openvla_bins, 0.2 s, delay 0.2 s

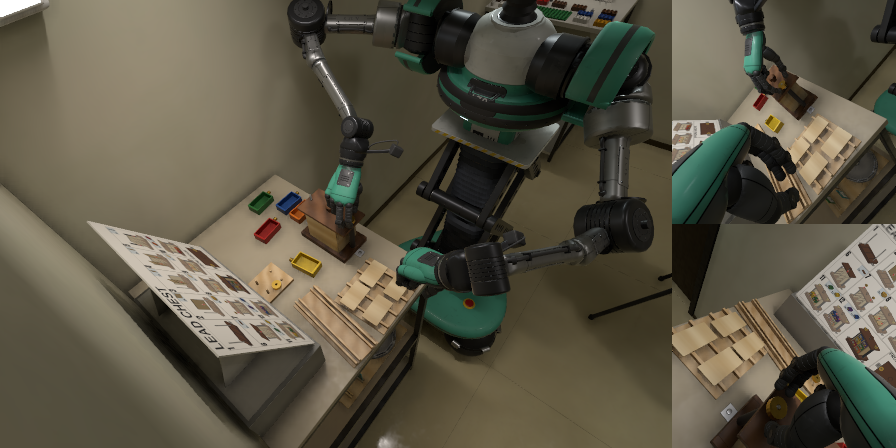R 38 -20 946, 8 63 77, -39 73 -55, 35, tips 15 22 125, 24 72 126, 6 72 125, -10 40 66, -21 39 60. L 167 124 723, 2 67 74, 58 60 -55, 13, tips 15 -33 124, 24 -61 125, 7 -61 125, -10 -40 66, -21 -39 60. Base. Camera 1672, -9 -62 -78

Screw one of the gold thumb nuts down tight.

128 128 128 126 125 123 94 128 128 128 128 128 128 128 128 128 128 128 128 128 128 128 128 128 128 128 128 128 35 128 128 128 128 128 128 128 128 128 128 128 128 128 128 128 128 128 128
